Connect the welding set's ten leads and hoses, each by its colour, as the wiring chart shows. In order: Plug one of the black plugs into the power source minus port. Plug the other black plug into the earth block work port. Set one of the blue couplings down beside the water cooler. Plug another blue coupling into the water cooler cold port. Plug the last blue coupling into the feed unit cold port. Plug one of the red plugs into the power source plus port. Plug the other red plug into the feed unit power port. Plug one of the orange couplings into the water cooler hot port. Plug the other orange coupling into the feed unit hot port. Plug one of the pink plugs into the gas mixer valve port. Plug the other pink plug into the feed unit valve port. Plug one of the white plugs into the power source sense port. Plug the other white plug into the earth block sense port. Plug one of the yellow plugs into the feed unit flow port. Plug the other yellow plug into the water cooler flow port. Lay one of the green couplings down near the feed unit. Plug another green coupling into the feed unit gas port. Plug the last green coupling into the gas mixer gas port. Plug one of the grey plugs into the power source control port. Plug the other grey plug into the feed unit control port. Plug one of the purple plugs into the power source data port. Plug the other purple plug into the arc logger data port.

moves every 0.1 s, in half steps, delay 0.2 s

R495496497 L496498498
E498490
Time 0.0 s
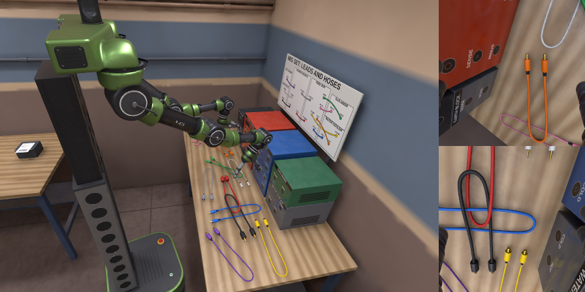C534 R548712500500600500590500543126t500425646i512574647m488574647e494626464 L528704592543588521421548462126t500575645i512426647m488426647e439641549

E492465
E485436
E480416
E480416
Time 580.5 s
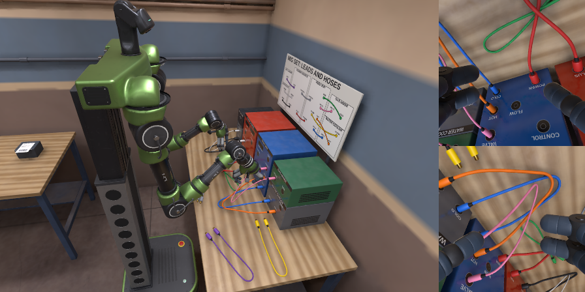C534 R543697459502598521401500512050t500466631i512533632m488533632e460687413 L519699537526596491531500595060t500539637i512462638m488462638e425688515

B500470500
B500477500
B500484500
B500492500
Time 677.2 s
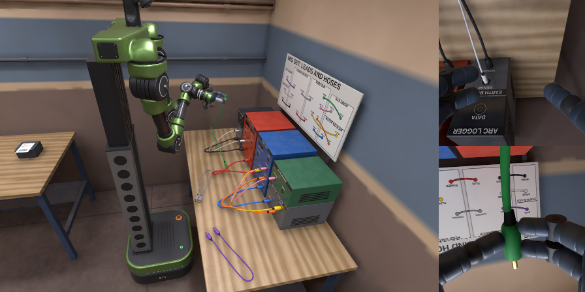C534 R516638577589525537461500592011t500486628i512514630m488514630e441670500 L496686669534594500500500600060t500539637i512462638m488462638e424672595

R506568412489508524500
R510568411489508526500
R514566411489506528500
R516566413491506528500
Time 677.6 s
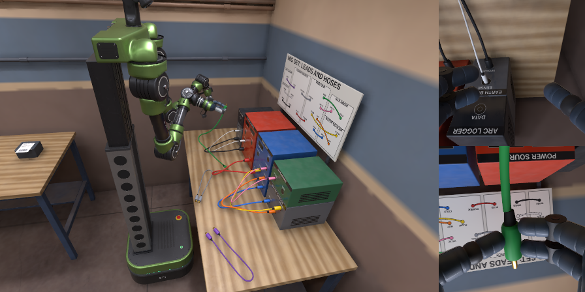C534 R516650563586538533465500594011t500486628i512514630m488514630e439673490 L496686669535594500500500600060t500539637i512462638m488462638e424672595

R518566413491506528500
R520564415491508528500
R524564415489508530500
R531564417489508534500t500505498
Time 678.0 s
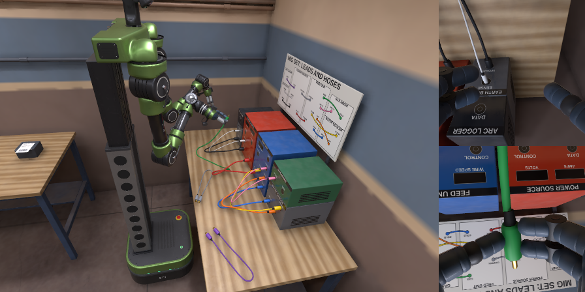C534 R519661550580553528468500595011t500486628i512514630m488514630e438674482 L496686669534594500500500600060t500539637i512462638m488462638e424672595

R537562420490506536500
R545560424492506536500
R551558430492506536500
R557554434492506538500
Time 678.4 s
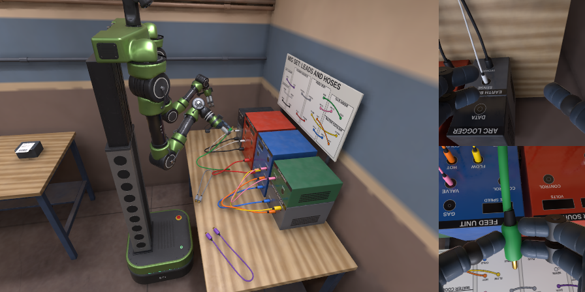C534 R524672537570569521471499596011t500486628i512514630m488514630e438674479 L496686669535594500500500600060t500539637i512462638m488462638e424672595

R561550437492506538500
R563548439492504538500
R563548439492504538500
R566548441492504538500
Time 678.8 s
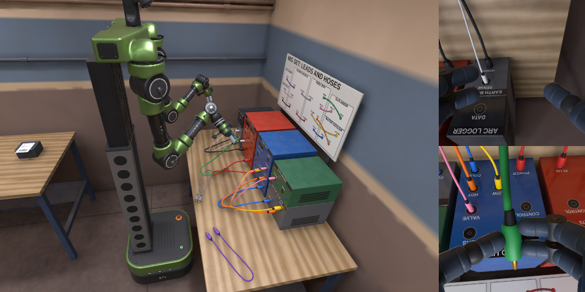C534 R534681526554583516475498597011t500486628i512514630m488514630e444673482 L496686669535594500500500600060t500539637i512462638m488462638e424672595

R568546445492504538500
R572544451492504538500t500505497i500496499m500497500
R576542457492504538500
R579540465490504538500
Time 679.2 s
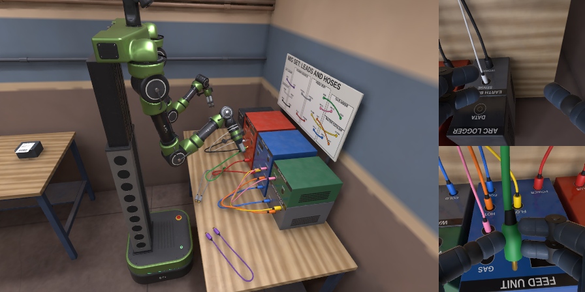C534 R544690518535593511477497597011t500486628i512514630m488514630e455671487 L496686669535594500500500600060t500539637i512462638m488462638e424672595

R581536473488502537500t500503500m500497499
R577532481489502534500i500498499m500497499
R496498498500500498500t500499504i500498502m500498501
R468486503t500501503i500497502m500497502
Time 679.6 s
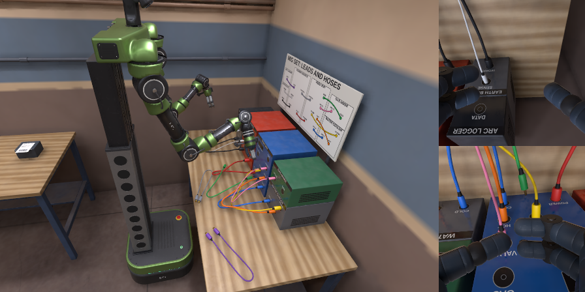C534 R557697512515599505479498598003t500491626i512510629m488511629e472664492 L496686669534594500500500600060t500539637i512462638m488462638e424672595

Rt500502502m500497501
Rt500504500i500495500m500496500
Rt500501499i500499499m500499499
Rt500503498i500497498m500498499
